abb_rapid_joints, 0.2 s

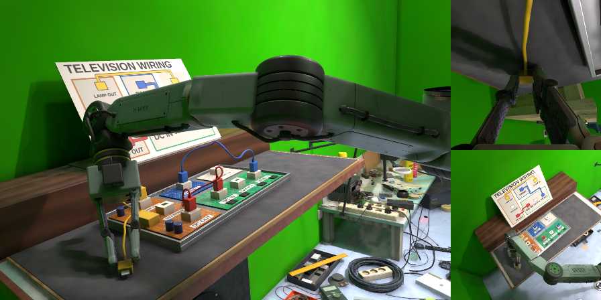R joints -60 111 109 66 87 112 41, 663 402 41, -49 38 -79, -61 -79 0, 21. Torso joints 576. Base. Camera 222 701 308, 58 -78 -22, -81 -58 -8
MoveAbsJ [-60.2,111.5,109.4,65.7,86.5,112.3,41.3], vmax, fine, tool0;
g_MoveTo 20.9;
Set_torso [576.0];
Set_base [0.0,0.0,0.0];

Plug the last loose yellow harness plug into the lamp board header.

MoveAbsJ [-60.1,112.1,109.1,65.3,86.3,112.9,41.8], vmax, fine, tool0;
g_MoveTo 0.1;
